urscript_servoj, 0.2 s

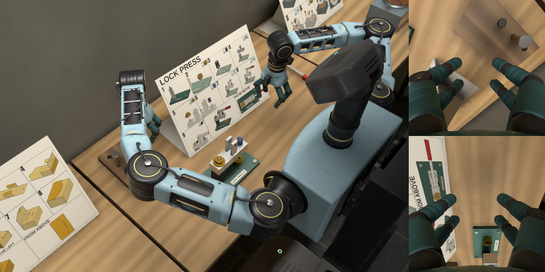R joints 97 69 -93 127 94 -91 -122, 382 -239 143, 0 0 -100, -100 0 0, 56, tips 19 -36 131, 19 36 131, -19 35 131, -19 -36 131. L joints 96 31 -93 71 96 -92 -103, 569 176 156, -2 0 -100, 80 60 -1, 41, tips 19 29 131, 19 -29 131, -19 -29 131, -19 29 131. Torso joints 654. Base. Camera -129 648 1156, 43 -46 -78, -73 -68 0
servoj([1.6939, 1.2030, -1.6254, 2.2173, 1.6405, -1.5926, -2.1320]) # right
rq_move(128) # right
set_thumb([0.019, -0.036, 0.131]) # right
set_index([0.019, 0.036, 0.131]) # right
set_middle([-0.019, 0.035, 0.131]) # right
set_ring([-0.019, -0.036, 0.131]) # right
servoj([1.6789, 0.5323, -1.6287, 1.2342, 1.6699, -1.6071, -1.8022]) # left
rq_move(161) # left
set_thumb([0.019, 0.029, 0.131]) # left
set_index([0.019, -0.029, 0.131]) # left
set_middle([-0.019, -0.029, 0.131]) # left
set_ring([-0.019, 0.029, 0.131]) # left
set_torso([0.654])
set_base([0.000, 0.000, 0.0000])

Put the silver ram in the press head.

servoj([1.6941, 1.2035, -1.6253, 2.2168, 1.6414, -1.5930, -2.1329]) # right
rq_move(127) # right
servoj([1.6334, 0.4516, -1.6320, 0.8941, 1.6307, -1.5769, -2.0357]) # left
rq_move(160) # left
set_ring([-0.019, 0.028, 0.131]) # left
